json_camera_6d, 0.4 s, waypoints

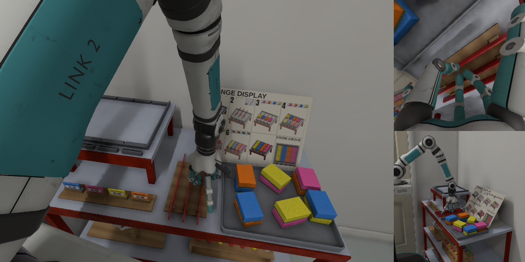R 21 173 669, -5 78 62, -99 -13 9, 13, tips 0 -14 145, 112 -36 130, 9 12 145, -9 12 145, -112 -36 130. Base. Camera 596, 5 -78 -62
{"arm": {"position": [0.021, 0.173, 0.669], "rotation": [-0.149, 0.609, -0.779, -0.988, -0.131, 0.086], "gripper": 0.013, "thumb": [0.000, -0.014, 0.145], "index": [0.112, -0.036, 0.130], "middle": [0.009, 0.012, 0.145], "ring": [-0.009, 0.012, 0.145], "little": [-0.112, -0.036, 0.130]}, "base": [0.000, 0.000, 0.000]}

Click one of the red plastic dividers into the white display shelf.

{"arm": {"position": [0.018, 0.187, 0.681], "rotation": [-0.156, 0.609, -0.778, -0.986, -0.138, 0.089], "gripper": 0.018, "thumb": [0.000, -0.017, 0.146], "index": [0.113, -0.037, 0.129], "middle": [0.010, 0.014, 0.147], "ring": [-0.010, 0.014, 0.147], "little": [-0.113, -0.037, 0.129]}, "base": [0.000, 0.000, 0.000]}
